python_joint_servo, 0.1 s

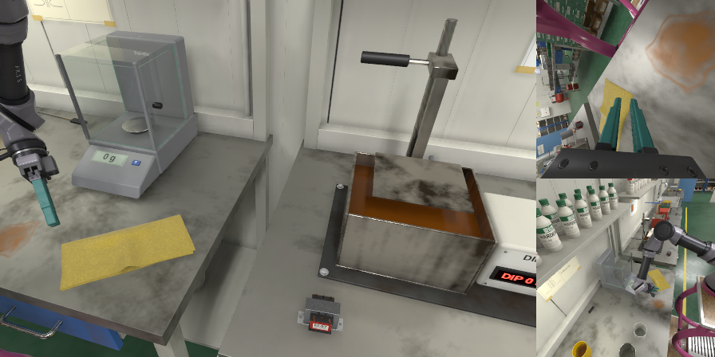R joints 6 65 30 108 -75 89 78, 591 -70 49, -50 -56 -66, 45 48 -75, 16. Camera 219 -650 556, 76 22 -61, 28 -96 0
arm.servo_j([0.100, 1.131, 0.522, 1.891, -1.311, 1.548, 1.368])
arm.gripper.move(0.016)

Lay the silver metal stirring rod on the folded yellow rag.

arm.servo_j([0.097, 1.107, 0.586, 1.847, -1.273, 1.526, 1.445])
